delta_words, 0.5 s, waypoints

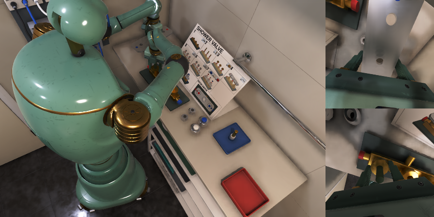R 7 893 855, 0 100 0, 93 0 -37, 48. L -14 854 1051, 0 100 0, -70 0 72, 84. Base. Camera 1762, 5 84 55, 100 -6 0

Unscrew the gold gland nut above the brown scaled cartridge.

R left 1 up 1 cw 1 open 13 L up 1 close 10 B500500500
